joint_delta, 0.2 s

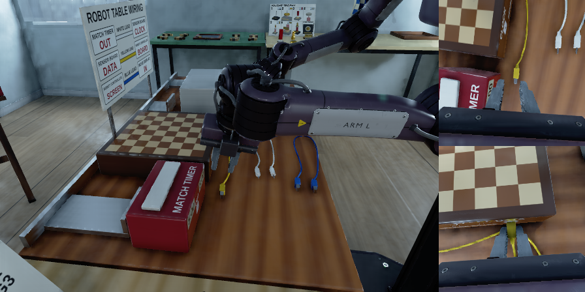R joints 17 33 -42 91 -24 -55 69, 546 -169 820, 51 0 -86, 1 -100 0, 14. L joints 15 -7 8 83 -73 -83 -21, 524 104 872, 19 -25 -95, -98 -8 -17, 26. Torso joints 823. Base. Camera 459 613 1216, 12 -86 -50, -99 -14 -1

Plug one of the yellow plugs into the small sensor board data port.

R498501501501499501501516 L500499501500499500500501 B500500500
